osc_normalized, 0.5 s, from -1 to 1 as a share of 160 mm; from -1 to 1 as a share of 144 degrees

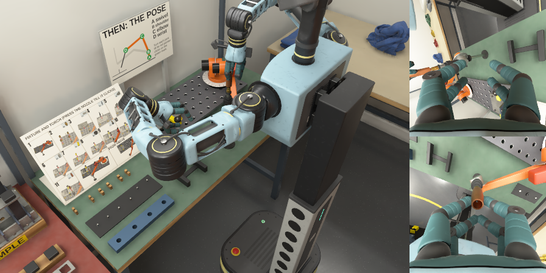R 293 21 1226, 2 -1 -100, 40 -92 2, 14, tips 19 -15 130, 19 15 130, -19 5 127, -19 -5 127. L 334 250 1130, -31 -67 -67, 23 63 -74, 38, tips 18 27 131, 19 -27 131, -19 -27 131, -19 27 131. Base. Camera -360 886 1987, 48 -52 -70, -74 -68 -1

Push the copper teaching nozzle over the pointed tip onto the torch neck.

[-0.001, 0.000, -0.079, 0.000, 0.000, 0.000, 1.00, 0.000, 0.000, 0.000, 0.000, 0.003, 0.006, 0.000, 0.000, 0.000, 0.000, -0.006, 0.007, 0.000, 0.000, 0.000, 0.000, 0.000, 0.000, 0.31, 0.000, 0.000, 0.000, 0.000, 0.000, 0.000, 0.000, 0.000, 0.000, 0.000, 0.000, 0.000, 0.000, 0.000, 0.000]
